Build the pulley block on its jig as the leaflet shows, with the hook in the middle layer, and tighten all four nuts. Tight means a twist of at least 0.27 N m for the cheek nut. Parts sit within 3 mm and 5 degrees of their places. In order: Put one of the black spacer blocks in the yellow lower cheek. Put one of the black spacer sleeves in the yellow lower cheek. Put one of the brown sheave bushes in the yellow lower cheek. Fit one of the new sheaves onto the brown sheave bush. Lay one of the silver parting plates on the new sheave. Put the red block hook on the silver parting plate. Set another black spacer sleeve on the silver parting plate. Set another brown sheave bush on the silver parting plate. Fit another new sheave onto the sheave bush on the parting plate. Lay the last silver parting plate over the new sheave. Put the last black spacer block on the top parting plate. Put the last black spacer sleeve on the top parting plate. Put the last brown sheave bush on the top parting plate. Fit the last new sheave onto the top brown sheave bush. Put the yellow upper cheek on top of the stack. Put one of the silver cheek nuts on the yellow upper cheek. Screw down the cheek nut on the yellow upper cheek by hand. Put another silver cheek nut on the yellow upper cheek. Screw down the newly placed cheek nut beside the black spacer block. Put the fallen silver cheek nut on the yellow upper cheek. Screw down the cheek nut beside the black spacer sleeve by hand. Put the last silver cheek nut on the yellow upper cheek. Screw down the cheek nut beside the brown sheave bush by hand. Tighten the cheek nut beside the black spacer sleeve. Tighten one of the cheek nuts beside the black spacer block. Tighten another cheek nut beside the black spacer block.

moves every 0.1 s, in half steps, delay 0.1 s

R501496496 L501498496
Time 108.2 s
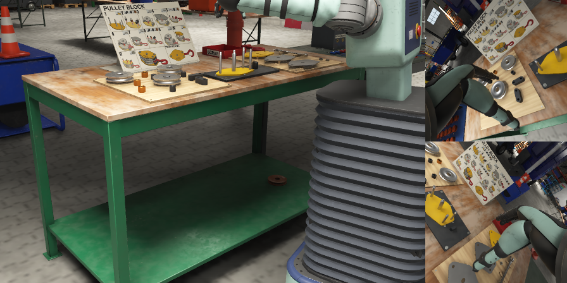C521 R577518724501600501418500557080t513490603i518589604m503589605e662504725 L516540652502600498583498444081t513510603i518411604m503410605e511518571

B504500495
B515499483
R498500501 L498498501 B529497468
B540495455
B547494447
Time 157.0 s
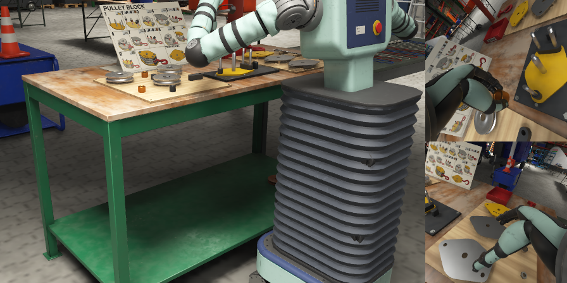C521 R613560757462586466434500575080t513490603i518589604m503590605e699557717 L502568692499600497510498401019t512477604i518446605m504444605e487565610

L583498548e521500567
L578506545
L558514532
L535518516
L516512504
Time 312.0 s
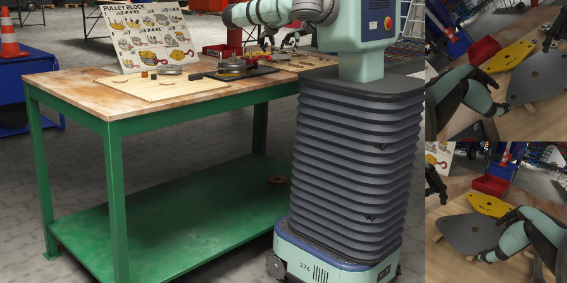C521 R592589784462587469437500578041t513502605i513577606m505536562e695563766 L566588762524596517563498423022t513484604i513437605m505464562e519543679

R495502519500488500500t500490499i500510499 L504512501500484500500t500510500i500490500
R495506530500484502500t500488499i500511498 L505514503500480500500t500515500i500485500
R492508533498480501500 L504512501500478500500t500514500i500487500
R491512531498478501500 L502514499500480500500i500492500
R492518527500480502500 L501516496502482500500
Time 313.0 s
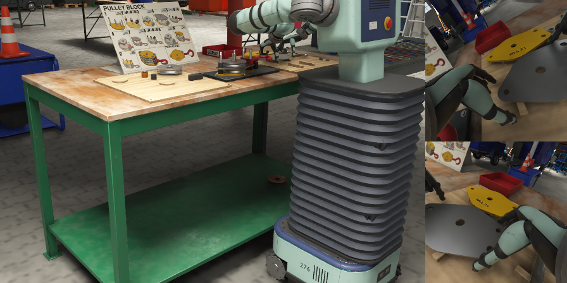C521 R589598795470586459420501560059t513490603i513585605m505536562e687566767 L567598763519595523580499440048t512502604i513420605m505463562e525549683

Ri500504499
hold
R499498498i500504499
Ri500501500
Rt500503501i500497501
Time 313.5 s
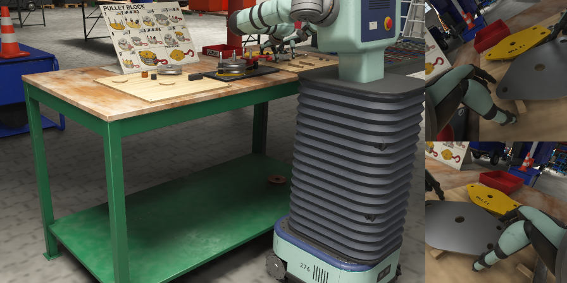C521 R589599795470586459420501560061t513490603i513590603m505536562e687567767 L567599763519595523580498440048t513502604i513420605m505463562e526549683

R501496496t500507502i500496501
R499496494t500513503i500491503m500500498
R497496493t500501501i500498501m500501500
R496496491
R494496488m500500501
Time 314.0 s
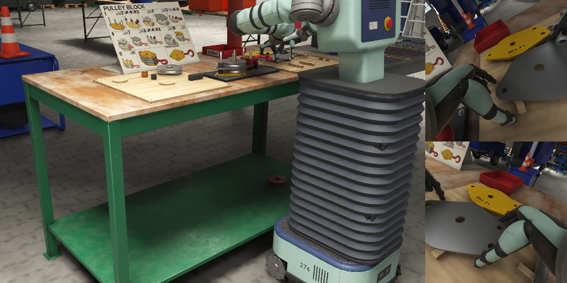C521 R589599794470586459420501560055t512494605i513587605m505537562e687567767 L567599763519595523580499440048t513502604i513420605m505463562e526549683

R493498488
R493498486
R493496486
R493496488
R494496488t501502501i500498501
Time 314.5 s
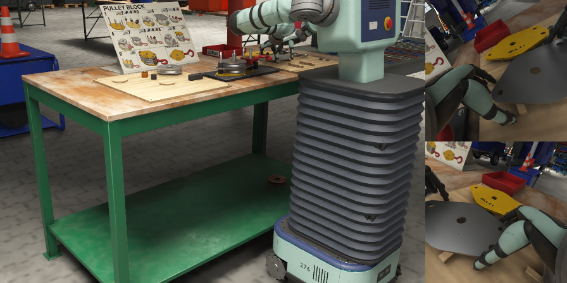C521 R587599792470586459420501560057t512491604i513587605m505537562e687567767 L567599763519595523580499440048t513502604i513420605m505463562e525549683

hold
Ri500497501
Rt500507502i500494502
Rt500513503i500487503m500500497
Rt501520503i501480503 Lt500495501i500503500
Rt501520503i501480503 L500498500t500490501i500508500
Rt501521503i501480503m500500497 L501498504t500487500i500512500
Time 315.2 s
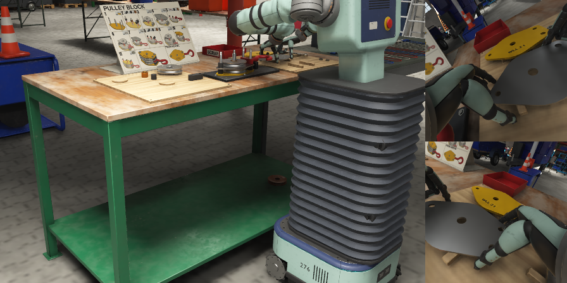C521 R587599791470586459420501560054t512493604i512584605m505537560e687567767 L567599763519595523580499440047t513502604i513420605m505463562e526549683

Lt500489500i500511500
Rm500500497 Lt500491500i500506500
Lt500502500i500501500
Rm500500497 Lt501495500i501507500m500500499
Lt501488498i501514498m500500497
Lt502481498i502519497
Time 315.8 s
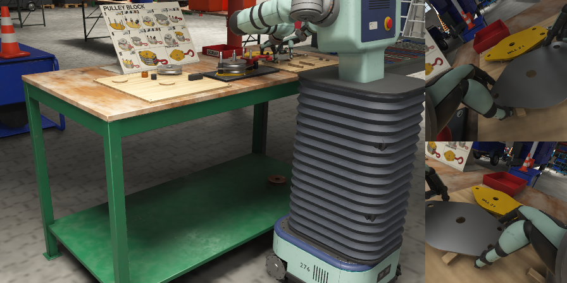C521 R587599791470586459420500560053t512494605i513583606m505537555e687567767 L567599763519595523580498440031t512492605i513432606m505463562e526549684

R499496496m500501498 L500494498i502516497m500500497
Lt502480496i502517496m500500497
R499494496 L500492498t502487497i501511498
R499492496 Lt503493499i501506500m500500497
L502492499t503497500i500502500
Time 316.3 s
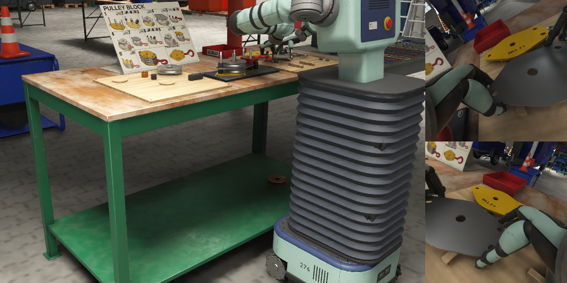C521 R587599791470586459420501560053t511495605i512583606m505538553e687567767 L566599763519595523580498440013t511480603i513444604m505463557e526549684

R497490495 L502490499t503499500i500501500m500500498
R497488495 L502488499t503500500i500501500m500499498
Rt504519503i502480503 L502490499t503500500i501500500m500499500
R499490494 L502490499t502501501m500500502
R497488493 L502488499i501500501
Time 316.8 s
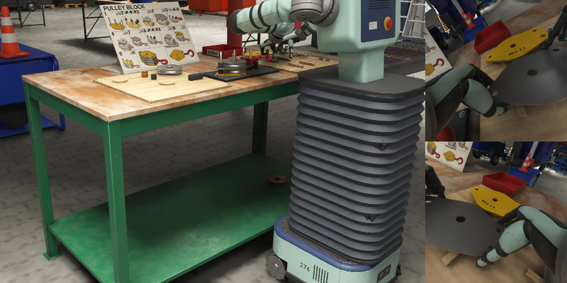C521 R587598791470586459420501560051t510496605i512583606m505538553e687566767 L567598763519595523580498440018t512482604i512441605m505462555e526548684

R497490495t502516502 L500488498t500501500i500501500m500501503
L500490498i500501500
Lt499501500m500500502
Lt499502500i500497500m500500502
R499496496 Li501496500
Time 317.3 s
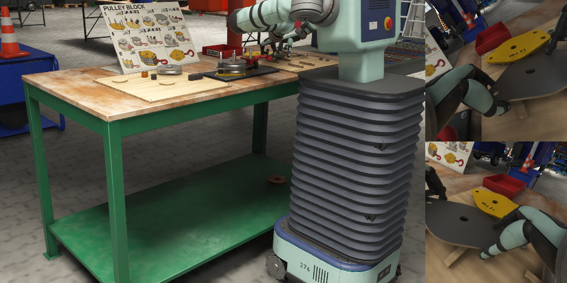C521 R587596791470586459420500560032t509508607i514567608m505538553e687566767 L567596763519595523580498440019t513483604i512439605m505464558e526548684

R500496498500500500500 L501496496i501496500m500500502
Lm500500503
Rt503506500 L499496498
Rt503522494i501479492
R499498496t504524493i502478492 Lt501501501i501502500
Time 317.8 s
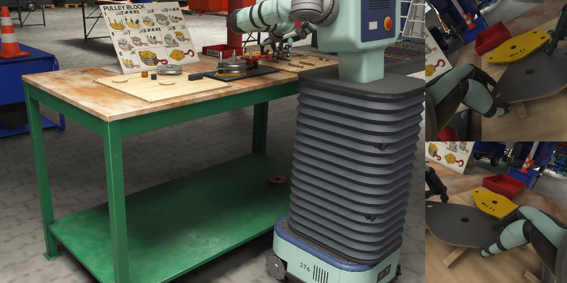C521 R587596791469586459420500560028t510511607i514565608m505538553e687566767 L567596763519595523580498440024t512485604i512433605m505464562e526548684

R499498496t504521493i501481492 Lt501500501i501503500
Rt505510497i500496498m500499503 L500498498i501504500
R499498498t504496500i498513502m500498506 L500500498i501505500
R499496498t505489500i498521502m500500507 L500502498i501506500
R505492495t503486500i498519501m500500505 L500500498t501498500
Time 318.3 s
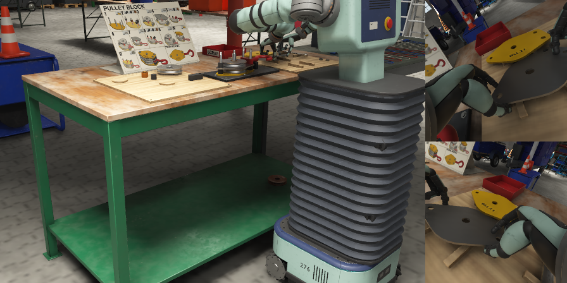C521 R587596791469586460420499560015t510518604i514555604m505537556e687566767 L567597763519595523580498440026t512487605i513433605m505464562e526548684

R523492491t502488500m500500504 L500500498
R535492490t500495500i500504500m500500503 L503500497t501497499i501505500
R540494489t500499500 L503500497t501496499
R533496489 L500500498
R518498492t500501500
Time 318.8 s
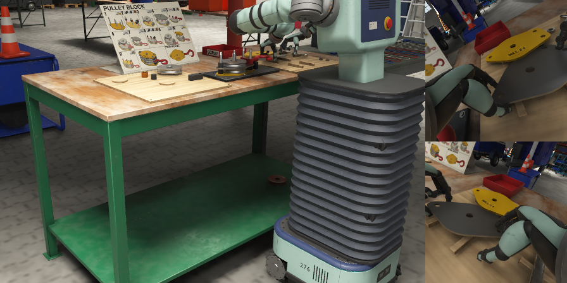C521 R594595789469586460420500560038t513504605i513574605m505537562e695563765 L567598763519595523580499440023t513486604i513437606m505464562e526549684

L499498498
Lt500498500i500502500
hold
Lt499498500i499501499
R500496498
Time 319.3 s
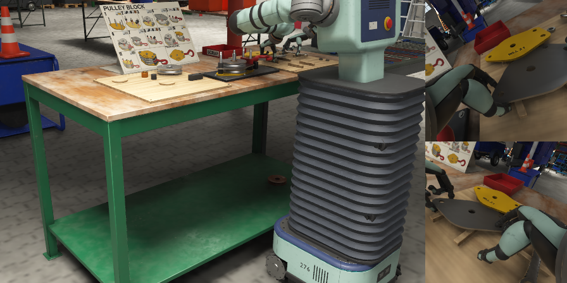C521 R596595789470586459420500560038t513505605i513574605m505537563e696563765 L567598763519595523580498440021t513485604i513438605m505464562e526549684

R499496498
R499496496 Lt500499500i499500500
R499496496 Li500499500
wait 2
R495496505
R491498512 Lt501500500
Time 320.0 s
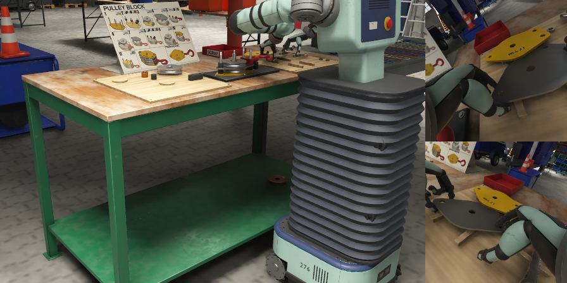C521 R595595788470586459420500560038t513505605i513574605m505537563e696563765 L567598763519595523580498440022t512484604i512437605m505464562e526549684

R494502509 Lt500501500
R498506501
R500504498 Li500499501
R500504498
hold
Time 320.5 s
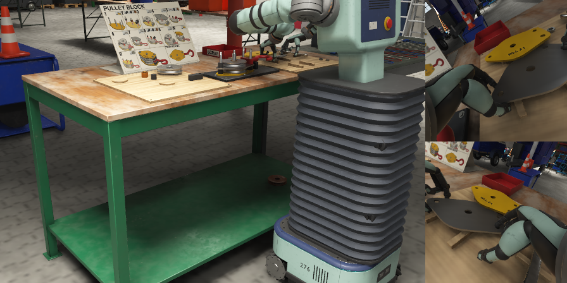C521 R594596791470586459420500560038t513505605i513573605m505537563e694564766 L567598763519595523580498440023t513485604i512436605m505464562e526549684

hold
R501500494
R506500491500502498500i499501500 L499498496500502498500
R509500488500504498500 L499498496502504499500
R509500486500506500500 L499498496502506499500
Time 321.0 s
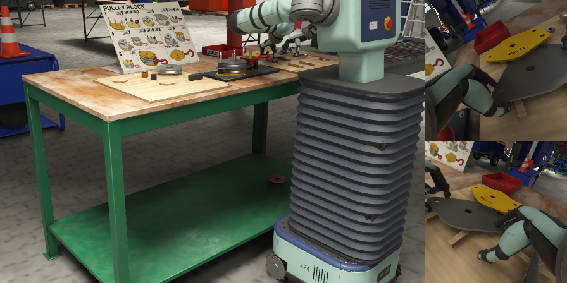C521 R595597790469586460421500561038t513505605i513575605m505537563e694564765 L567598763520595523580498440023t513485604i512435606m505464562e526549683

R510498484500506500500 L497498493502506499500i500501499
R513496480498508500500i500497500 L498496491503508497500
R515496479500510500500 L498498491503510497500
R516498477500508500500 L497498493505510497500
R512498474500508500500i501496500 L497498493505508497500i500502500
